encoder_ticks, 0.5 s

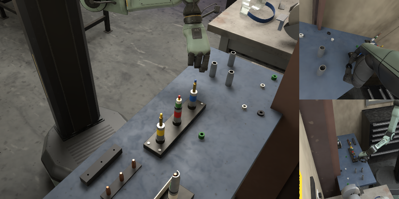R joints -50 12 86 -35 -90 78, 492 315 85, -1 2 -100, 86 -50 -2, 9, tips 23 36 128, 24 74 131, 8 54 76, -13 51 68. Torso joints 835. Base. Camera 1077 -351 767, -57 43 -70, 60 80 0
1479,2181,3023,1647,1029,2941,9,23,36,128,24,74,131,8,54,76,-13,51,68,835,0,0,2048

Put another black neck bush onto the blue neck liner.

1639,2176,3157,1695,1023,2734,0,23,42,127,25,68,128,8,54,76,-13,51,68,835,0,0,2048
